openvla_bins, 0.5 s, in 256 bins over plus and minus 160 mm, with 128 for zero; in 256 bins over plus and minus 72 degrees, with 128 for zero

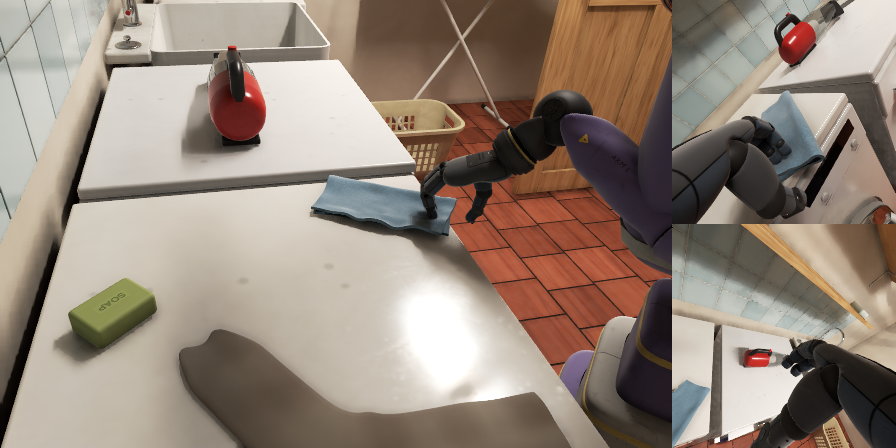R 158 -472 663, -4 83 56, -85 -32 42, 83, tips 17 -11 104, 26 92 107, 7 92 107. L 174 -20 820, -12 81 57, 98 18 -4, 42, tips 17 -11 105, 26 -69 107, 7 -69 107. Camera 452, 4 -83 -56

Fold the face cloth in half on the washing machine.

128 128 128 128 128 128 255 128 128 128 128 128 128 128 128 128 130 126 135 129 120 126 133 128 128 128 128 127 128 128 127 128
